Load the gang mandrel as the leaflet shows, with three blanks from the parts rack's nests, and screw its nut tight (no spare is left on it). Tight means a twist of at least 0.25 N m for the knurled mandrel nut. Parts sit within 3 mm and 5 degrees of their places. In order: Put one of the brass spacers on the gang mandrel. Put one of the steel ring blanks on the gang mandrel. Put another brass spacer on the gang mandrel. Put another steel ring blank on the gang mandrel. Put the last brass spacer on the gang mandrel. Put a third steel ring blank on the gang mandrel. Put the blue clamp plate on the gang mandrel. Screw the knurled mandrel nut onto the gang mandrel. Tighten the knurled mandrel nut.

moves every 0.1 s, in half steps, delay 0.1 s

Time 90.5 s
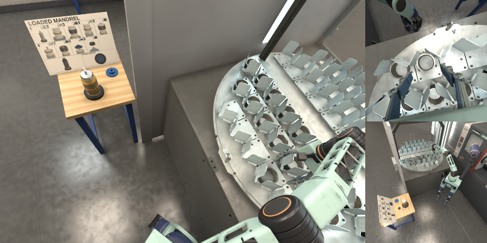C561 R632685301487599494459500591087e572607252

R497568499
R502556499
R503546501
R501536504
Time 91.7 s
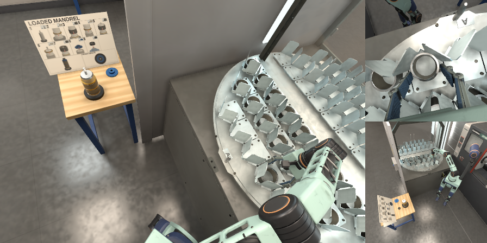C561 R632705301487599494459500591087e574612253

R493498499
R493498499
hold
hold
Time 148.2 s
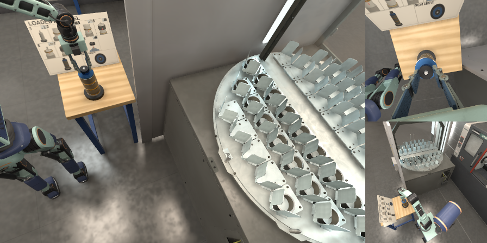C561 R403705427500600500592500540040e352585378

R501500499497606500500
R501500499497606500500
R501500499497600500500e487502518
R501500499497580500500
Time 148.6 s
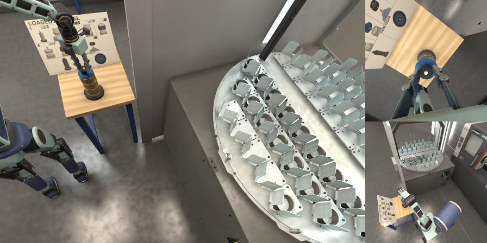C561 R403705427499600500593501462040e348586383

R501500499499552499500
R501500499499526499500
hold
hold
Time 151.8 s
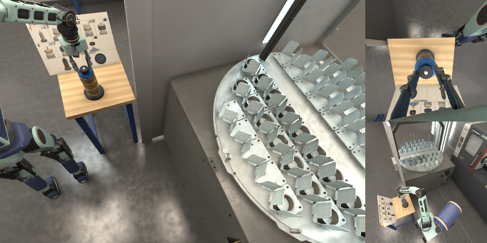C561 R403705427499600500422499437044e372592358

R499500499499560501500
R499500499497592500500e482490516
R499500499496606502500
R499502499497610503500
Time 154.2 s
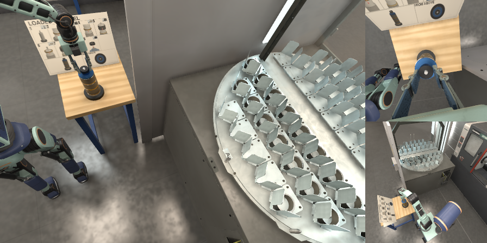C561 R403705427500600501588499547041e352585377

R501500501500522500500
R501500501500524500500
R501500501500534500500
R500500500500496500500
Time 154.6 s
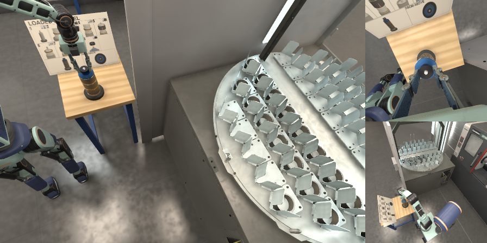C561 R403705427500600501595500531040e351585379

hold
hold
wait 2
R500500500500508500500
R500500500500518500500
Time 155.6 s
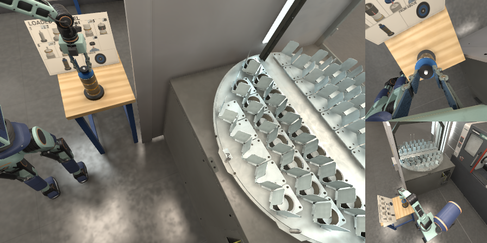C561 R403705427500600501598500519040e350585380

R501500501500520500500
R501500501500516500500
hold
hold
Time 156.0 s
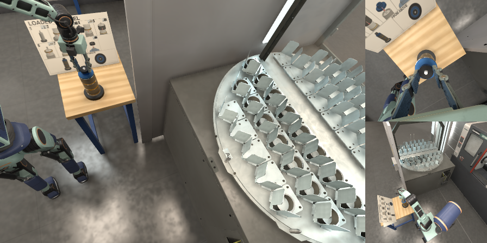C561 R403705427500600501600500505040e349585381

R501500501500504500522
hold
hold
hold
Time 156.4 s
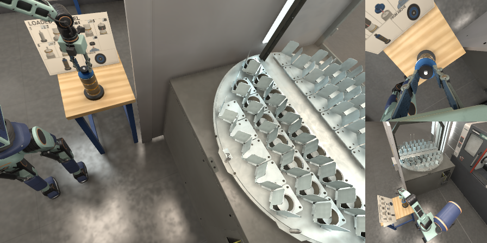C561 R403705427500600501600500503048e349585381

hold
hold
R500498500500498500500
R500486500500494500500
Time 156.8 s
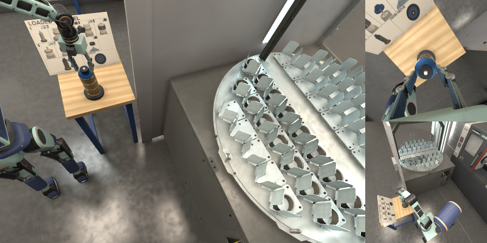C561 R403705427500600501600500503062e349585381

R500468500500492500500
R499444499500486500500
R496428496500480500500e483478468
R488418489500474500500e477472460
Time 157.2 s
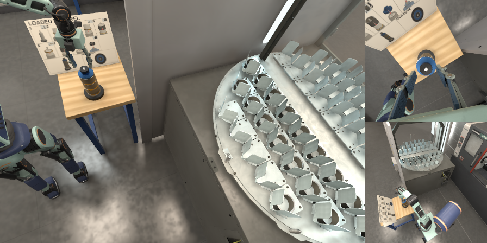C561 R403696427500600501599500511062e347583378

R479416481499470501500
R469426472499470501500
R466442469500472500500
R471462473500480500500
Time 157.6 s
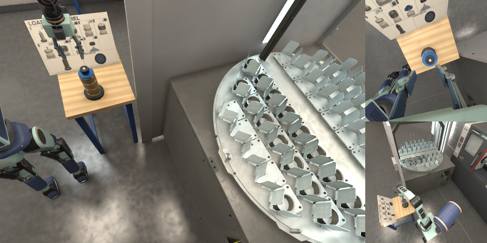C561 R398680422500600501595499532062e340576369

R478478480499488501500
R490492491499494501500
R497498497
hold
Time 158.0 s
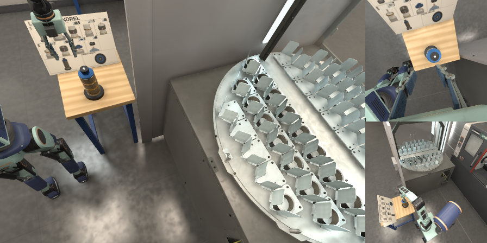C561 R394676419500600501592499540062e334573364

hold
hold
hold
hold
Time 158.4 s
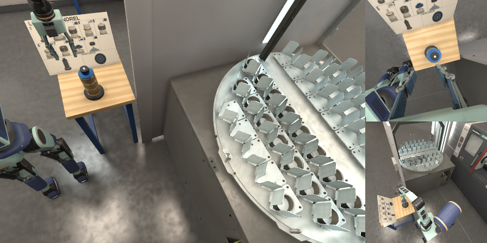C561 R394675419500600500592500540062e335573364

hold
hold
hold
hold
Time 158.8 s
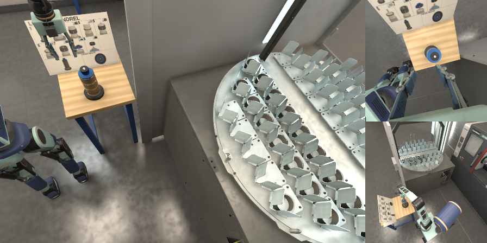C561 R394675419500600500592500540062e335573364

done
